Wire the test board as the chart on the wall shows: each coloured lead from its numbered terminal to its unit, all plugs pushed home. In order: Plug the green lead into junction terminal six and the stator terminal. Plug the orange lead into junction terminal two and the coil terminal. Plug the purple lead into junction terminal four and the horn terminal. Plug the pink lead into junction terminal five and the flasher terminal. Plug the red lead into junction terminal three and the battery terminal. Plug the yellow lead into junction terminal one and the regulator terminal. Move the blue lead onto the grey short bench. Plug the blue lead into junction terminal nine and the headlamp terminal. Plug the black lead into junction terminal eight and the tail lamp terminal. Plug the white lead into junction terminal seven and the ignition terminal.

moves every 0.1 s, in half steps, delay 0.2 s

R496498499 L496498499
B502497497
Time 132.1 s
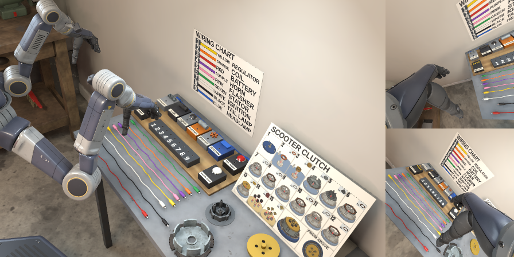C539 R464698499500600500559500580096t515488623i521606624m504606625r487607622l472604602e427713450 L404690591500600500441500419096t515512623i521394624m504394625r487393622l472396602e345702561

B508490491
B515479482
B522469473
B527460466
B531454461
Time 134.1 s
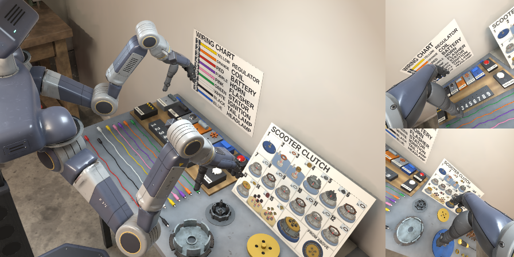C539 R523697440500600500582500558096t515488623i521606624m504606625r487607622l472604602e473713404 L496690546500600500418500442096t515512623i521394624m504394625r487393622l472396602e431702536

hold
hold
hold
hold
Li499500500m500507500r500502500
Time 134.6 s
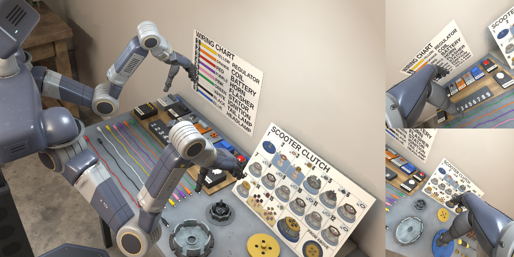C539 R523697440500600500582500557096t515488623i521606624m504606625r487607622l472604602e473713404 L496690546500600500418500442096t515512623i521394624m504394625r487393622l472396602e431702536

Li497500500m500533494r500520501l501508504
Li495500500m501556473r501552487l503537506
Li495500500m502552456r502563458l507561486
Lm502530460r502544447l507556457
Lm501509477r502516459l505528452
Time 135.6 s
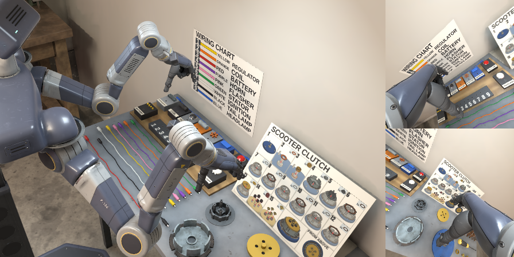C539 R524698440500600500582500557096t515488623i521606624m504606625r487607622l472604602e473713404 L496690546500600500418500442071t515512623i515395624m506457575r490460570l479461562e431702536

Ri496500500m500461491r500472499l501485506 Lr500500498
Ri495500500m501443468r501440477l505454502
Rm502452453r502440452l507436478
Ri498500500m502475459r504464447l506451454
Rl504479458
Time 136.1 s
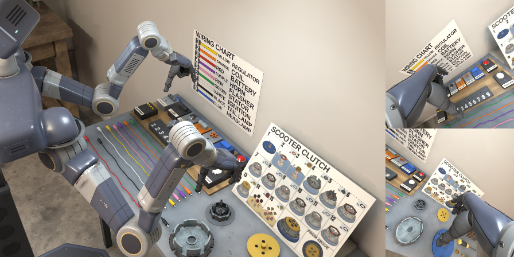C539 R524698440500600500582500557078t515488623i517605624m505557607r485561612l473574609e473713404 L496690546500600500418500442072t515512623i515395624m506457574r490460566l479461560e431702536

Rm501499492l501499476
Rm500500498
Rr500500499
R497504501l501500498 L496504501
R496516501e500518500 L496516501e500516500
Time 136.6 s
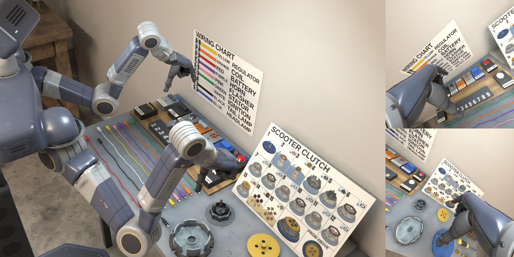C539 R524698440500600500582500557072t515488623i516605624m506543574r490540567l478539561e473713404 L496690546500600500418500442072t515512623i515395624m506457574r490460566l479461560e431702536

R496532501e502534501 L497532501e502532501
R498542499e502544501 L498542499e502542501
R498540499e502542501 L498540499e500540500
R497530501e502534501 L497532501e501532498
R496516501e502518501 L496516501e501518498
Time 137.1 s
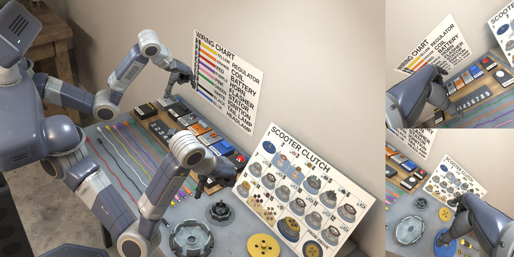C539 R524706440500600500582500557072t515488623i516605624m506543574r490540566l479539560e473720404 L496698546500600500418500442072t515512623i515395624m506457574r490460566l479461560e431708536

R496502501
hold
hold
hold
hold
hold
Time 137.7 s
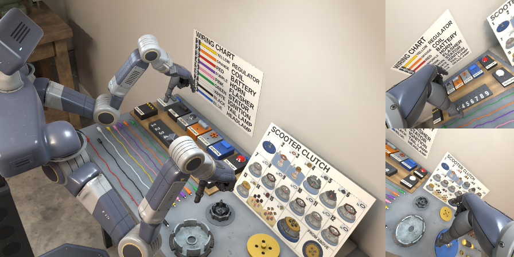C539 R524709440500600500582500557072t515488623i516605624m506543574r490540566l479539560e474725404 L496701546500600500418500442072t515512623i515395624m506457574r490460566l479461560e431713535

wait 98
R494514517t500507501i499493501e492508497 L483512513t500493502i500513502
R490532537t500512501i499489501e488522504 L466528526t500488502i500517502
R484546554t500512501i500488501 L452544543t500489501i500516501
R481556568t500513500i500487500 L441554556t500489500i500511500
R482560572t500513500i500487500 L436560558t500491500i500511500
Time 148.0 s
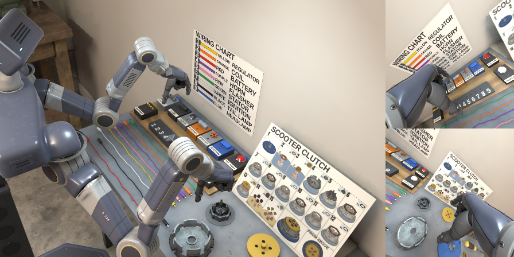C539 R523714445500600500582500557058t515496624i515596625m506543574r490540566l479539560e472727405 L492705549500600500418500442056t515504625i515408626m506457574r490460566l479461560e429717537

R482558572t500513500i500487500 L433564555t500490500i500512500
R485556569495500496500t500513500i500487500 L435564556505500504500t500489500i500511500
R486558567490500492500t500511500i500488500 L438564557510500508500t500491500i500512500
R483558570486500487500t500510500i500488500 L441566556517500512500t500491500i500513500
R479558575480500483500t500509500i500488500 L440568553523500514500t500491500i500508500
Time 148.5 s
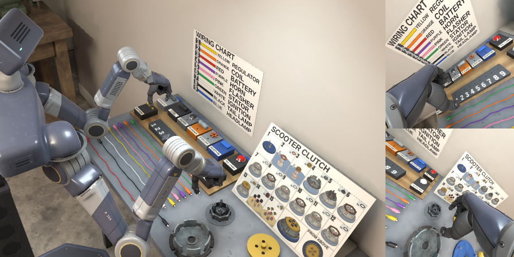C539 R519730464501600497582501557030t515515624i515577625m506543574r490540566l479539560e467739414 L475723565499600503418501442033t515489625i515425626m506457574r490460566l479461560e416736544

R477558579475500479500t500509500i500495500e490520530 L441570550526500515500t500490500i500506500
R479560580474500478500t500509500i500495500e496514530 L443574548530500519500t500489500
R482558572474500478500t500503499i500495499 L446574547531500521500t500498499i500503499
R483554564472500478500t501513496i502482495m500500497r500501498l500501498 L448570546530500519500t500490498i501512497m500500498r500500499l500500499
R483550556470498475500t500503499i500497499m500500499r500500499l500501500 L455564540530498519500t500496500i500501500m500499500r500500499l500499500
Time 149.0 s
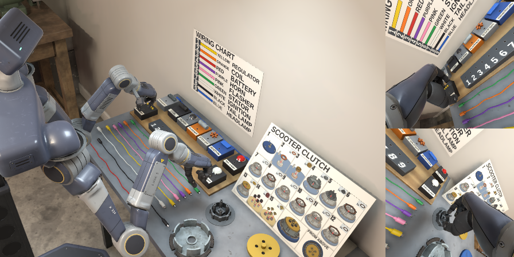C539 R515747484518595476582499557011t515529624i515565625m506543574r490540566l479539560e464746423 L459742580484595526418502443014t515475625i515436626m506457574r490460566l479461560e398750546

R483548549472498476500t501514496i502489496m500500498r500500498l500500499 L459558533532498519500t501492499i501505499m500500499l500500499
R486544542472500476500t499496502i498509503m500500502r500500501l500499501 L466552526532500519500t501483495i502513495m500500498r500500497l500500498
R490542535472500478500t500501500i500498500m500500501r501500500 L473548523532500519500t499500500i499496500m500500501r500500501l500501500
R492540529472500478500t499492503i498508503r500500501l500500501e518490534 L481546519532500519500t499503501i499492502m500500501r500500501l500500501
R494536523472500478500i499505501 L485546512532500519500
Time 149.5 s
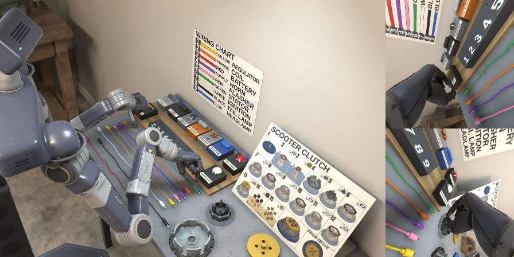C539 R512760497538579452581497559000t516537622i516556624m506543573r490540565l479539559e465747433 L447758591467580551418503443000t516462622i517449622m506456572r490460564l479461558e380759541

R495532515475500479500 L490540505528500518500
R495528509479500482500 L494532500525500515500
R496522505485500489500 L496526499518500510500
R497516503492500493500 L496522499511500506500
R497510501495500496500 L497512501
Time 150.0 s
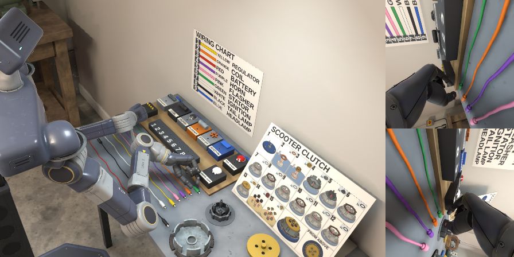C539 R511769502551556435580496559007t515531624i515562625m506544574r490540566l478539560e468746442 L444769594455556570418505444007t515469624i516437625m506456574r490460566l478461560e371761537

hold
hold
R499498497
hold
hold
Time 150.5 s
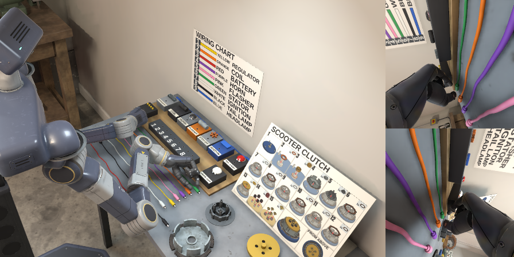C539 R511770502552554434580496559007t515531625i515562625m506544574r490540566l478539560e468746442 L444771594455554571417505444007t515469624i516437625m506456574r490460566l478461560e371761536

L496498499
R496498499
hold
hold
hold
R501504498 L500504500500498500500
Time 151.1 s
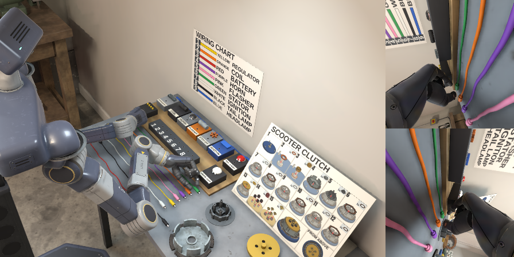C539 R511770502552554434580496559007t515531625i515562625m506544574r490540566l478539560e468746442 L444771594455555571417505444007t515469624i516437625m506456574r490460566l478461560e370761536

R503508499 L501508503499496502500
R503512499 L502510501
R500512500 L501510498500498500500
R496510499 L495508496
R493508496 L489508494
R490512492502502501500 L489510494
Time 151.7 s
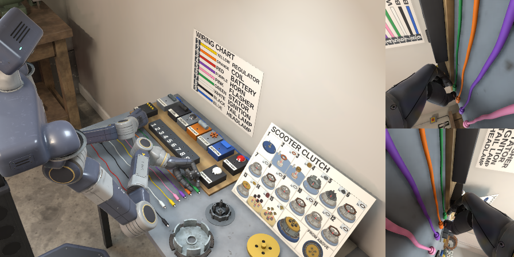C539 R511773502552554434580496559006t514531624i515562625m506543574r490540566l478539560e467746442 L444773594453554570419504442007t515469624i516437625m506456574r490460566l478461560e372761537

R491516490t504497500 L490512492
R494512494t504497501
R497504497 L497504497500500500500t502501501
Rt504497501 L498504499t502502501
Li500502500
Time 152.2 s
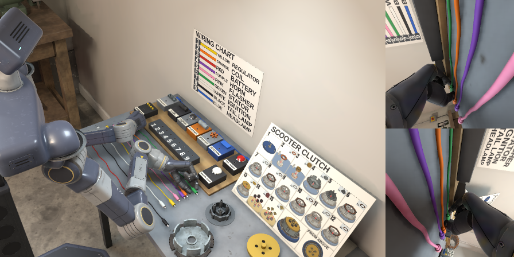C539 R510775501552555434581495559006t513532624i515563625m506544574r490540566l478539560e466748441 L442775593453554570419505442007t513468624i515436626m506456574r490460566l478461560e369762536

Lt503502501
Rt503503501i501495500 Lt502496500i500507499
Rt502503501 Lt502495500i501507499
Rt502504500i501495500 Li501507500
Rt502506500i501493500 Lt502495500i501507500
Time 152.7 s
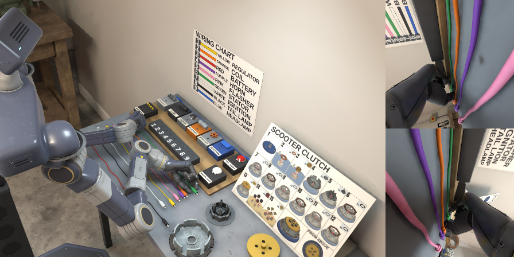C539 R510775501552555434581495559006t513532624i515563626m506543574r490540566l478539560e466748441 L443775593453554570419505442006t513468624i515437626m506456574r490460566l478461560e369762536

Rt502506500i501492500 Lt502495500i501508500
Rt502505500i501491499 Lt502496499i501507498
Rt502504498i501492497 Lt502490496i502512495m500500497r500500498l501500498
Rt502509496i502487495m500500498r500500498l501500498 Lt503485494i503517492r500500497
Rt503515494i503482493m500500497r500500497 Li503517493m500500497l501499497
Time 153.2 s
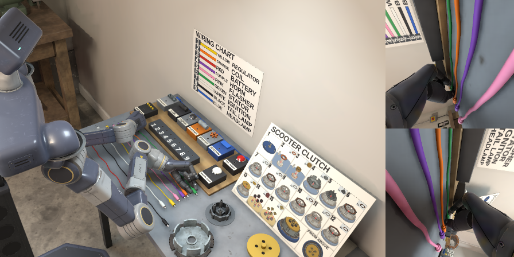C539 R510775501552554434581495559000t513537625i515560627m506543574r490540566l478539560e466748441 L443775593454554570419505442000t513464625i515441627m506456574r490460566l478461560e369762536

Ri503481493m500500497l501500497 Li503518494m500500497r500500497
Rm500500497r500500497l501500497 Lm500500497r500500497l501500497
Rt502513496m500500497r500500497 Lt502487496m500500497l500500498
Rm500500497l501500498 Lm500500497r500500497l500500498
Rm500500497r500500497l500500498 Lm500500497l500500498
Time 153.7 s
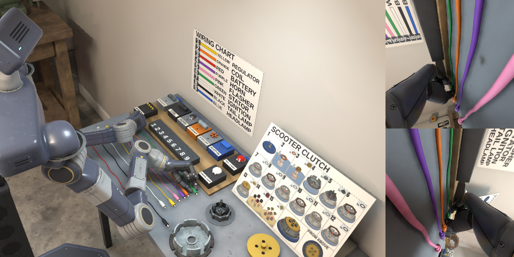C539 R510775501552554434581494559000t514538624i515560626m506544571r490540563l479539557e466748441 L443775593454554570419505442000t514463624i516441626m506456570r490460562l479460556e369762536

R497500497t502511496i503483494m500500497l500500498 L496500499t502488496i503516494m500500497r500499497l500499498
R494490498t502510497i503484495m500500497r500501497l500500498 L497490497t502489497i503515495m500500497l500499498
R496476501503500503500t502509497i503485495m500500497l500501498 L499476496495500496500t502490497i503514495m500500497r500499498l500499498
R497462503513500506500t502508497i502489496m500500497r500501498 L503462497489500490500t501491497i501511496
R494448504521500512500t502505499i501493498m500501498r499501499l500501499e511492493 L506448494482500483500t501494498i500506498r499499499
